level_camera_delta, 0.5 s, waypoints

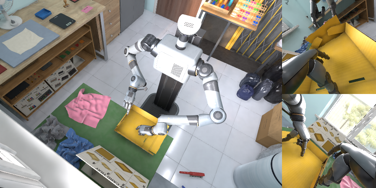R -1 1161 600, -15 91 -38, -32 -41 -86, 50, tips 18 2 124, 28 93 125, 6 44 75, -13 40 67. L 120 1261 456, -3 100 0, 96 2 -27, 75, tips 17 18 118, 29 -104 124, 6 -44 75, -13 -40 67. Base. Camera 1274, 7 84 53, 100 -8 0

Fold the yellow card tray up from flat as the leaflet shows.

R454492549523489493502t500498500i500500500m500500500r500500500 L506513501499501495485t500500501i498514503m500500500r500500500 B500500500
